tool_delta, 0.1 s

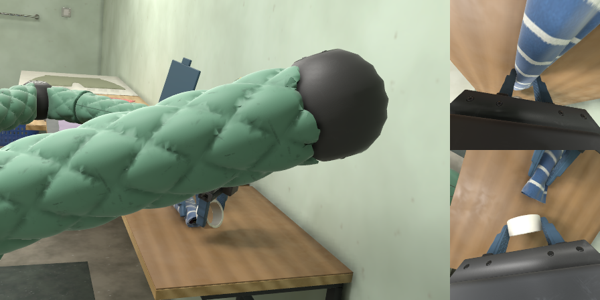R 13 413 1067, -7 95 29, 52 -21 83, 63. L -33 456 1175, 21 87 -45, 91 0 41, 34. Camera 476, 3 24 97, 99 -11 0

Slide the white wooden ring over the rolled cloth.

R497505506502513513495 L500500500
